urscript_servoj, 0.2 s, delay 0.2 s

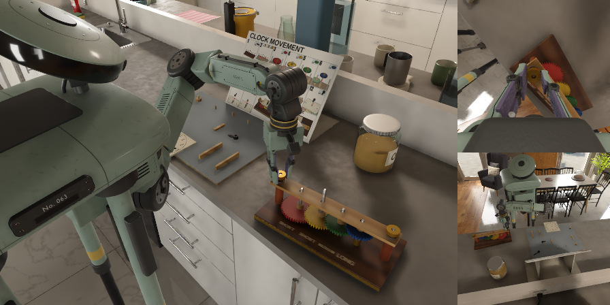R joints -25 117 64 117 -127 -98 -153, 481 -248 128, 0 0 -100, 79 -62 0, 25. Torso joints 616. Base. Camera -116 -616 719, 59 54 -60, 65 -76 -5
servoj([-0.4426, 2.0497, 1.1153, 2.0500, -2.2094, -1.7041, -2.6724])
rq_move(201)
set_torso([0.616])
set_base([0.000, 0.000, 0.0000])

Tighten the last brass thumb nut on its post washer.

servoj([-0.3487, 1.8911, 1.0459, 2.0508, -2.1181, -1.8514, -1.9903])
rq_move(209)
set_base([0.000, 0.000, 0.0001])
